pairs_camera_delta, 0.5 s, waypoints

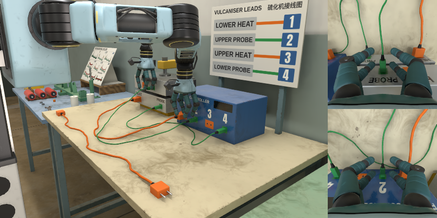R 79 13 1019, 2 96 27, -59 -21 78, 32, tips 18 -24 131, 19 24 131, -19 24 131, -19 -24 131. L -86 -108 1248, -4 97 24, -56 -22 80, 33, tips 18 25 131, 19 -25 131, -19 -25 131, -19 25 131. Base. Camera 375, -1 -96 -27

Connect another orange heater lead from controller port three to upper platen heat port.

R: position x=+0 y=+9 z=-34 rotation rx=+0.1 ry=+7.9 rz=+2.2 grip=+5 thumb thumb_x=+0 thumb_y=-2 thumb_z=+0 index index_x=+0 index_y=+3 index_z=+0 middle middle_x=+0 middle_y=+3 middle_z=+0 ring ring_x=+0 ring_y=-2 ring_z=+0 | L: position x=-25 y=-21 z=-16 rotation rx=-0.1 ry=-0.1 rz=+0.1 grip=+8 thumb thumb_x=+0 thumb_y=+4 thumb_z=+0 index index_x=+0 index_y=-4 index_z=+0 middle middle_x=+0 middle_y=-4 middle_z=+0 ring ring_x=+0 ring_y=+4 ring_z=+0 | base forward=+0 left=+0 turn_left=+0.0
